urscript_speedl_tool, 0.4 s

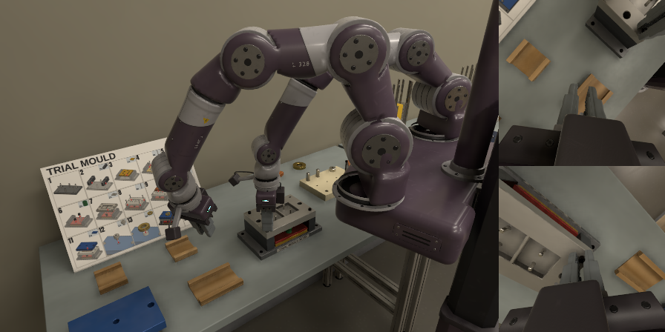R 24 547 741, 0 100 0, -11 0 -99, 11. L -131 495 664, 18 91 37, 90 0 -44, 14. Base. Camera 644, -2 44 90, 100 5 0

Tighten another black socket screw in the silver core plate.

speedl(in_tool([0.001, 0.001, -0.001, 0.00, 0.00, 0.28]), a=5) # right
rq_move(234) # right
speedl(in_tool([0.000, 0.000, 0.000, 0.00, 0.00, 0.00]), a=5) # left
rq_move(216) # left
set_base([0.000, 0.000, 0.000])
